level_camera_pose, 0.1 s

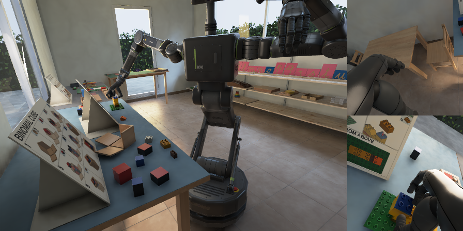R -477 330 1355, 6 98 -19, -91 -3 -42, 29, tips 16 17 107, 16 77 108, 6 44 71, -10 40 63, -22 40 56. L 350 17 612, 0 100 -1, 46 0 89, 96, tips 15 12 123, 21 -106 124, 4 -106 125, -13 -107 122, -28 -104 102. Base. Camera 1146, -2 34 94, 100 6 0
R381583589506598481409497458029t500500500i500500500m500500500r500500500l500500500 L588504403500600499546500589096t500500500i500500500m500500500r500500500l500500500 B500500500

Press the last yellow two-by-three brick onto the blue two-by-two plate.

R381581589507598481409498458028m500500502r500500501l501499504
